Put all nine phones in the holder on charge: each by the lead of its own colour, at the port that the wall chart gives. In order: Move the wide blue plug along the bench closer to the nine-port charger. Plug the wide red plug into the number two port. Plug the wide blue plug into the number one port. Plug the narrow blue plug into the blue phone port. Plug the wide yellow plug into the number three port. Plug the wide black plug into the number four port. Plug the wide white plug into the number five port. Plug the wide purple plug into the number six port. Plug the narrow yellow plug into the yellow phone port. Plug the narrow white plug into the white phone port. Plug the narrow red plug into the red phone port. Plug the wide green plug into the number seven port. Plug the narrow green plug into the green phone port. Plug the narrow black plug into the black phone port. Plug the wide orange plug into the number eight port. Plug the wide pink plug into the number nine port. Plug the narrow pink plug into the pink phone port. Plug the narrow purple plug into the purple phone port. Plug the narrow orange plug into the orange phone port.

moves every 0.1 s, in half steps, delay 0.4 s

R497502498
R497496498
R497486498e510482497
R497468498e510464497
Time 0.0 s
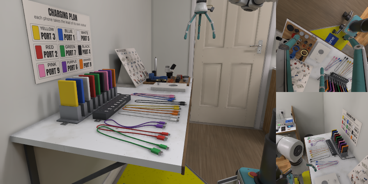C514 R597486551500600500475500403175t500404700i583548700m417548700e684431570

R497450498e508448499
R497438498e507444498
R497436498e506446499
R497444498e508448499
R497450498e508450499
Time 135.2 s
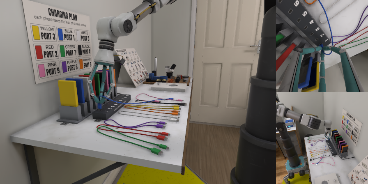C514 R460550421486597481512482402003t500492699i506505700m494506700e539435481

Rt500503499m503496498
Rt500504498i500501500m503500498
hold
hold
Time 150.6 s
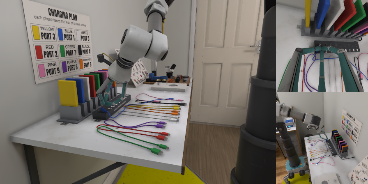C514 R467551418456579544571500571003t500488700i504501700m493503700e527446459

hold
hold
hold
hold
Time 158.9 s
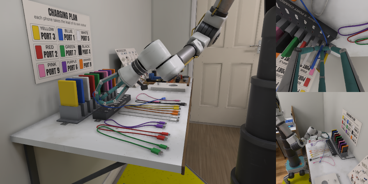C514 R461549420425562523471500404005t500487700i506504699m494504700e580486465

hold
R500500500
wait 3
R504510501500500503500
R507518500
R507524500500500503500e496504492
R506522499500500503500e495502494
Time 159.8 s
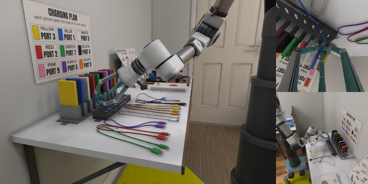C514 R460549420425562523471500404005t500487700i506504699m494504700e579486465

R503518500
R503514500
R503508502
R503504502
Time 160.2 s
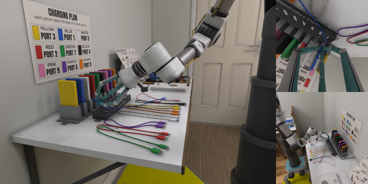C514 R461552420424560524471500404005t500487700i506504699m494504700e580486464

hold
hold
hold
hold
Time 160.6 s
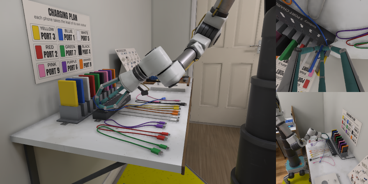C514 R461553419424560524471500404005t500487700i506504699m494504700e580487463

hold
R503502502
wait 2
R503504502
R502506501
R502508501
R502508501
hold
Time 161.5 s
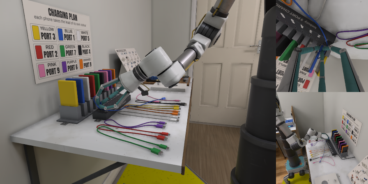C514 R461554420424560524471500404005t500487700i506504699m494504700e580487463

hold
hold
R502506501
R502508501
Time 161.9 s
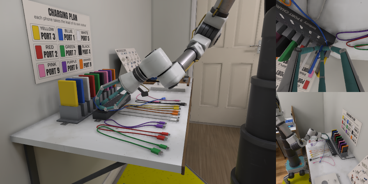C514 R461555420424560524471500404005t500487700i506504699m494504700e580487463

hold
hold
hold
R503508500
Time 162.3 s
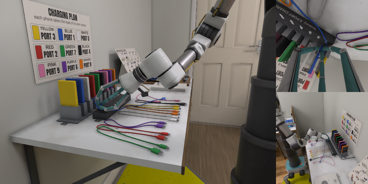C514 R461555420424560524471500404005t500487700i505504699m494504700e580487463

R503512500
hold
hold
hold
Rt500506500i497497499m504497497
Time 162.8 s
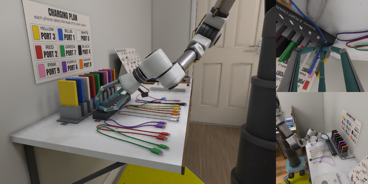C514 R461555420423560524471500404005t500487700i505504698m494504700e580487463

Rt500510499i494495498m507496495
Rt500514499i493494498m509494494
Rt500517496i491492497m511492493
Rt500520494i490490496m513489493
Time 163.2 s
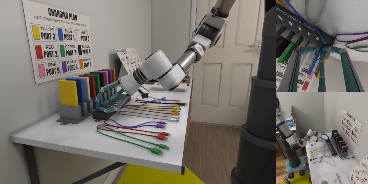C514 R461556420424560524471500404005t500487700i505504698m494504700e580487462

Rt500520492i489488494m514486493
hold
hold
hold
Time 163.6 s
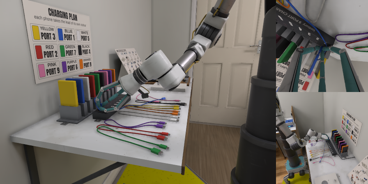C514 R461556420424560524470500404003t500489702i504504699m496505697e580487462

R502506501
R502508501
R502510501
R500510500
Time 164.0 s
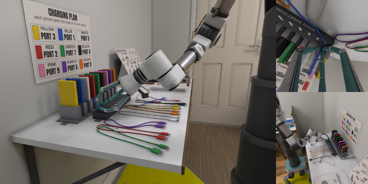C514 R461556420424560524470500404002t500489702i504504699m496504698e580487462

R500510500
Rt500503498i498497499m502497500
Rt500505496i497495498m503494500
Rt500508495i496494497m505492499
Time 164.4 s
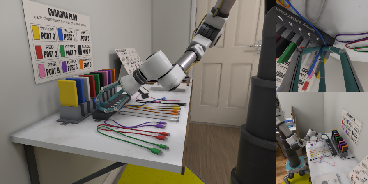C514 R461556420423560524471500404002t500489701i504504699m496504698e580487462

Rt500512494i496492496m508489497
Rt500516494i495490496m511488495
Rt500520494i492488493m514488492
Rt500521493i490486492m515488492
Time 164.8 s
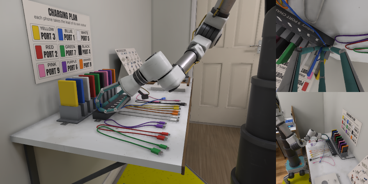C514 R461557420424560524471500404003t500487699i503503698m494503700e580487462

Ri488484491m516488491
Rt500521492i485482489m516487490
Ri485481489m517486490
Ri485480489m519485489
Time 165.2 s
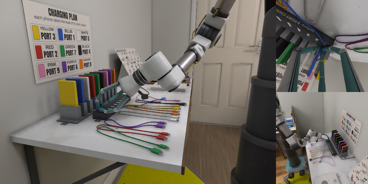C514 R461557420424560524471500404002t500488699i504503697m495503699e580487462

hold
hold
hold
hold
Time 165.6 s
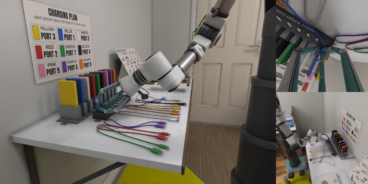C514 R461557420424560524471500404002t500488699i503502697m495503698e580487462

R504504501
R506504502
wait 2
R504504501
hold
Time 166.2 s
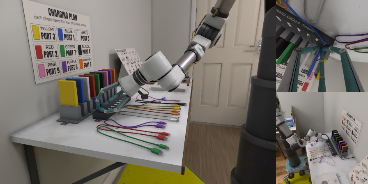C514 R461557420424560524471500404002t500487699i503502697m495503698e580487462

hold
R503504500
R501504498
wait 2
R502504501i496497499m504498498
R502504504i493496498
Ri490493497m508495496
